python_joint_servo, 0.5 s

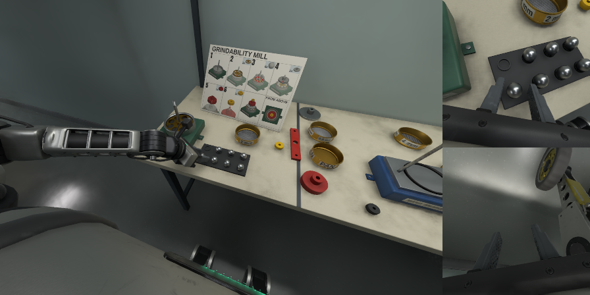R joints -39 15 6 78 -141 33 -55, 94 -328 488, 18 11 -98, -50 87 0, 50. L joints 45 71 -78 126 -147 41 43, 412 206 831, 55 -32 -77, -50 -86 0, 40. Torso joints 403. Base. Camera 113 25 1272, 61 21 -76, 33 -94 0
right.servo_j([-0.675, 0.267, 0.097, 1.353, -2.466, 0.583, -0.959])
right.gripper.move(0.050)
left.servo_j([0.794, 1.235, -1.361, 2.200, -2.559, 0.718, 0.746])
left.gripper.move(0.040)
torso.move(0.403)
base.move(0.000, 0.000, 0.000)

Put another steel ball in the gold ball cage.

left.servo_j([0.790, 1.235, -1.362, 2.197, -2.564, 0.714, 0.748])
left.gripper.move(0.017)
